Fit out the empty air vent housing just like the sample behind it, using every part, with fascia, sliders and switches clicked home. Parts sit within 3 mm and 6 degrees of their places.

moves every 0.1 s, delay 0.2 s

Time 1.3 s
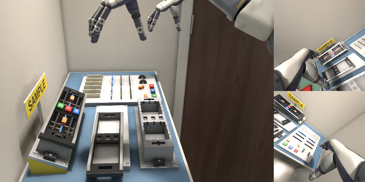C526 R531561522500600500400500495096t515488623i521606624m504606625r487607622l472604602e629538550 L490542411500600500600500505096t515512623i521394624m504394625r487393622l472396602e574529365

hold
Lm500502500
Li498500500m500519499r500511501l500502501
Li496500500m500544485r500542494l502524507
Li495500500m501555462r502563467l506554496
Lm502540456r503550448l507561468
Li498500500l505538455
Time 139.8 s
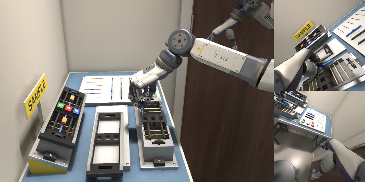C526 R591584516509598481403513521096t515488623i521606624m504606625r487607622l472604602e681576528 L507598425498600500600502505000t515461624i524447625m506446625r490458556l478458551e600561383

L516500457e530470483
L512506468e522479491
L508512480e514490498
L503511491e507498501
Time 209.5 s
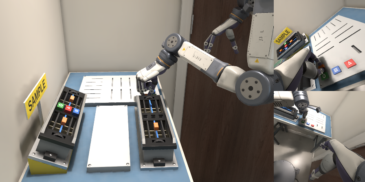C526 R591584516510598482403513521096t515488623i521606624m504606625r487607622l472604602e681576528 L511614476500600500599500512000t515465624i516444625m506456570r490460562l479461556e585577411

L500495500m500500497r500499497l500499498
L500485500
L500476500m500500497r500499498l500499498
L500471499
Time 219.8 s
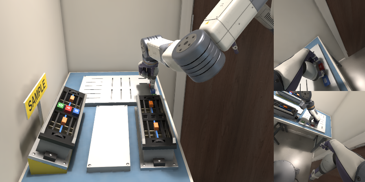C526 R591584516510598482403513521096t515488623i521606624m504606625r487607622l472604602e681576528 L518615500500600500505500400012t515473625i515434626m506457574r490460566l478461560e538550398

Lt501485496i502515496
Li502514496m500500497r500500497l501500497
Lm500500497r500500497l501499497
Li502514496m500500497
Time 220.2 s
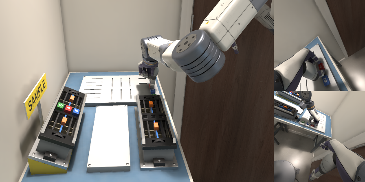C526 R591584516510598482403513521096t515488623i521606624m504606625r487607622l472604602e681576528 L518615499500600500505500400010t515472624i515436625m506456572r490460563l479461557e538550398

Lm500500497r500500497l500500498
Lm500500497r500499497l500500498
L500494500
L500485500m500500497r500499498l500499498
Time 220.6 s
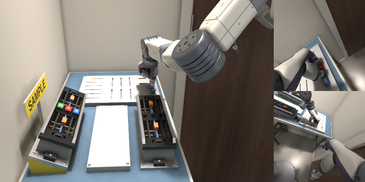C526 R591584516510598482403513521096t515488623i521606624m504606625r487607622l472604602e681576528 L518615500500600500505500400011t515472624i515436625m506456568r490460560l479460554e538550398

L500475500
L500470499
L500470495m500499498r499499499l500499499
L500472489
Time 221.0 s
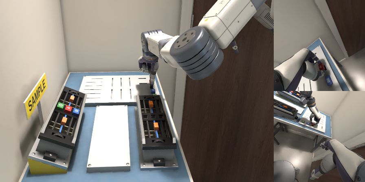C526 R591584516510598482403513521096t515488623i521606624m504606625r487607622l472604602e681576528 L518608500500600500505500400011t515472624i515436625m506456565r490459557l479460552e536548397

L500477483
L499484478r500499499
L499492481
L500497489
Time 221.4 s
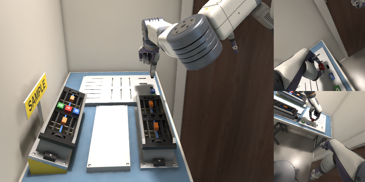C526 R591584516510598481403513521096t515488623i521606624m504606625r487607622l472604602e681576528 L518598495500600500505500400011t515472624i515436625m506455563r490458557l478459551e533540392

hold
hold
hold
L499500489
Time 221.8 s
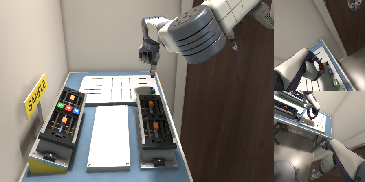C526 R591584516510598482403513521096t515488623i521606624m504606625r487607622l472604602e681576528 L517596491500600500505500400011t515472624i515436625m506455563r490458556l478459551e533535387

L499498477
L499497463
L499496455e521477467
L498495448e536487462
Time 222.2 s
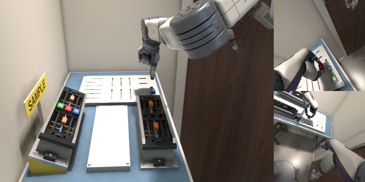C526 R591584516510598481403513521096t515488623i521606624m504606625r487607622l472604602e681576528 L517596485500600500505500400011t515472624i515436625m506455563r490458556l478459551e533531384

L498495443e553505463
L498495440500500500500e565518468
L497495439e570528478
L497494440e567529488
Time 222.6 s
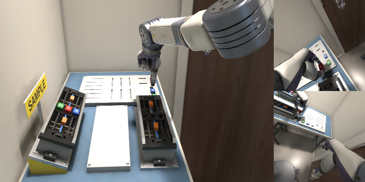C526 R591584516510598481403513521096t515488623i521606624m504606625r487607622l472604602e681576528 L516594464500600500505500400011t515472624i515436625m506455563r490458556l478459551e546526370

L498495440e561529497
L498496442e552528505
L498498446e541527510
L499504455e529521511
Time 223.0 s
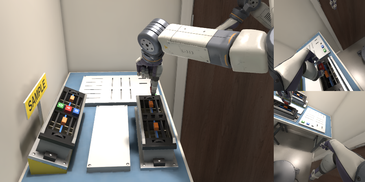C526 R591584516509598481403513521096t515488623i521606624m504606625r487607622l472604602e681576528 L515591440499600501506501400011t515472624i515436625m506455563r490458556l478459551e573537364

L499511466e520521513
L500519481e511517512
L500523493
L500517499
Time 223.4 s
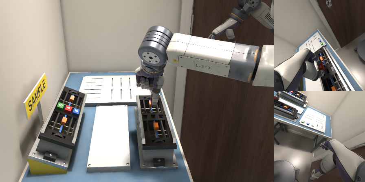C526 R591584516509598482403513521096t515488623i521606624m504606625r487607622l472604602e681576528 L514593423499600501506501400011t515472624i515436625m506455563r490458556l478459551e587546368

hold
hold
hold
hold
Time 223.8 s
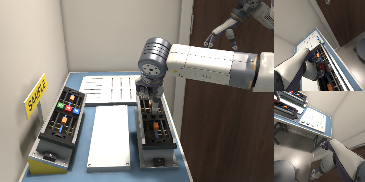C526 R591584516510598482403513521096t515488623i521606624m504606625r487607622l472604602e681576528 L515599422500600500505500400011t515472624i515436625m506455563r490458556l478459551e588549370

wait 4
L500501500
L500502500
L500503500
L500503500
hold
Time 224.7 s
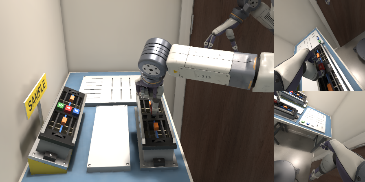C526 R591584516510598482403513521096t515488623i521606624m504606625r487607622l472604602e681576528 L515599422500600500505500400011t515472624i515436625m506455563r490458556l478459551e588549370

L500502500
L500503500
hold
hold
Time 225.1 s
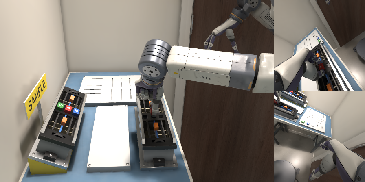C526 R591584516510598482403513521096t515488623i521606624m504606625r487607622l472604602e681576528 L515600422500600500505500400011t515472624i515436625m506455563r490458556l478459551e588549370

hold
L500500500
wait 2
L500504500
L500506500t501489497i502510497
L500505500t500496499i500503499
L500502500t500501500i500499500
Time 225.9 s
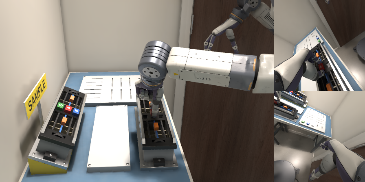C526 R591584516510598482403513521096t515488623i521606624m504606625r487607622l472604602e681576528 L515601422500600500505500400011t515472624i515436625m506455563r490458556l478459551e588549370

Lt500503500i500497500
Lt500505500i500496500
hold
Lt500502500i500497500m500501503r500501502l500501501
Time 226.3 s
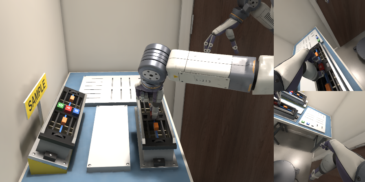C526 R591584516510598482403513521096t515488623i521606624m504606625r487607622l472604602e681576528 L514602422500600500505500400014t515474624i515434625m506455563r490458556l478459551e588550371

Lm500501507r500501504l500501503
Lm500502507l501503504
Lm500500506r500501506l501501505
Lm500500505
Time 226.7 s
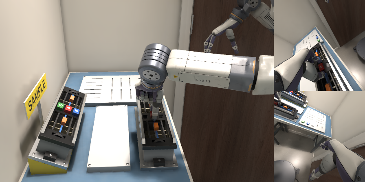C526 R591584516510598482403513521096t515488623i521606624m504606625r487607622l472604602e681576528 L514602422500600500505500400019t514477624i515430625m506456566r490459558l478459552e588550371

Lm500500502r500501505l500500502
Lt501499500m500500502r500500502l500500502
Lr500500502
Ll500500502
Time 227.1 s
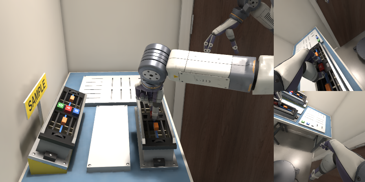C526 R591584516510598482403513521096t515488623i521606624m504606625r487607622l472604602e681576528 L515602422500600500505500400019t514477624i515430625m507457573r490460564l479461557e588550371

hold
hold
L500490500
L500480503
L501477512
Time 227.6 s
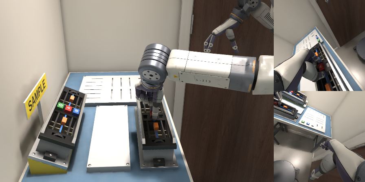C526 R591584516510598482403513521096t515488623i521606624m504606625r487607622l472604602e681576528 L515602422500600500505500400018t515476624i515430625m507457574r490460566l478461559e588550371

L501483524
L502492539
L502500549
L503505556
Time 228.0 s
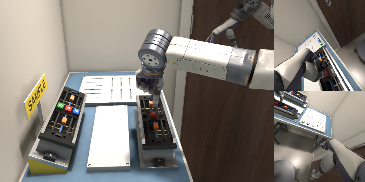C526 R591584516510598482403513521096t515488623i521606624m504606625r487607622l472604602e681576528 L515595428500600500505500400018t515476624i515430625m507457574r490460566l478461559e587549370

L503506559
L503506560
L503505559
L503505559e476520530
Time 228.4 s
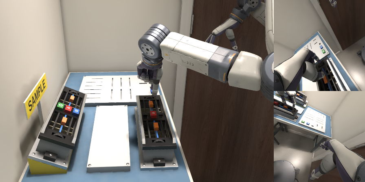C526 R591584516510598482403513521096t515488623i521606624m504606625r487607622l472604602e681576528 L516596450500600500505500400018t515476624i515430625m507457574r490460566l478461559e579554375

L503506559e477521534
L503507555e480519535
L503510550
L503516536
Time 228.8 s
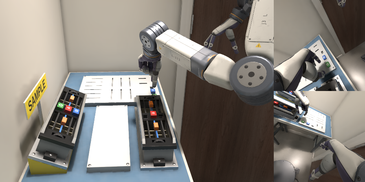C526 R591584516510598482403513521096t515488623i521606624m504606625r487607622l472604602e681576528 L517599474500600500505500400018t515476624i515430625m507457574r490460566l478461559e569561387

L502522524
L501525511
L500526504
L500524501
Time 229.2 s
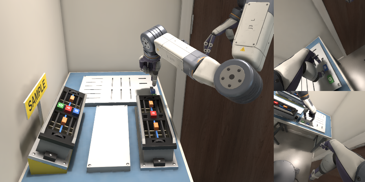C526 R591584516510598482403513521096t515488623i521606624m504606625r487607622l472604602e681576528 L518606488500600500505500400018t515476624i515430625m507457574r490460566l478461559e564567398

L500519500
L500510500
hold
L500500500
